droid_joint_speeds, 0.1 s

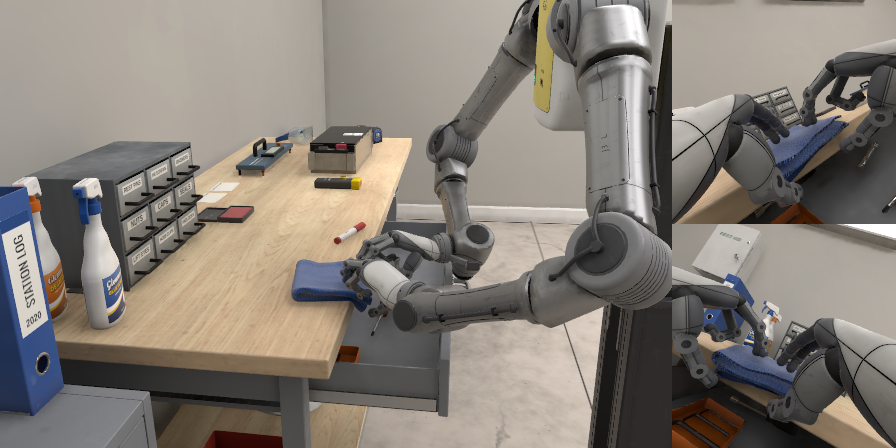R joints 34 19 -108 85 -65 -82 131, 441 79 167, 70 37 -61, 62 13 78, 48, tips 13 19 134, 25 83 136, 7 83 135, -11 43 71. L joints -3 46 -39 97 -158 -20 -157, 453 154 160, 52 -55 -66, -62 29 -73, 66, tips 12 -10 134, 26 -92 136, 7 -92 135, -11 -44 72. Torso joints 924. Camera 282 1288 688, 18 -93 -32, -98 -18 -3

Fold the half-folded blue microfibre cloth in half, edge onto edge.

[0.00, 0.00, 0.00, 0.00, 0.00, 0.00, 0.01, 0.54, 0.000, 0.000, 0.000, 0.000, 0.000, 0.000, 0.000, 0.000, 0.000, 0.000, 0.000, 0.000, 0.07, -0.02, -0.02, -0.06, 0.00, 0.01, 0.03, 0.37, 0.001, -0.019, 0.000, 0.000, 0.011, 0.005, 0.000, 0.014, 0.000, 0.000, 0.000, 0.000, 0.000]
